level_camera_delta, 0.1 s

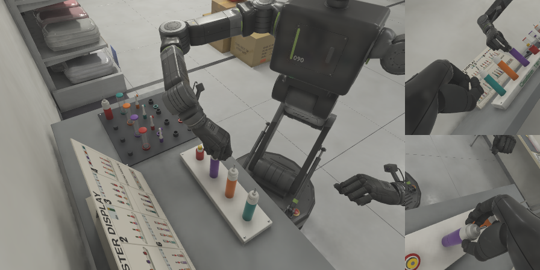R 52 607 512, 0 100 0, 94 0 -35, 23, tips 15 27 124, 24 65 125, 6 65 125, -10 40 62, -21 39 57. L 386 624 371, -79 61 -10, 62 77 -15, 0, tips 35 -65 102, 21 -42 64, 6 -40 64, -10 -38 59, -22 -37 55. Base. Camera 741, 1 72 70, 100 -2 0

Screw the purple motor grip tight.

R500500500500534500485t501512497i499494498m500493498r500500498l501501498 L500500500500500500500t500500499m500500500r500500500l500500500 B500500500
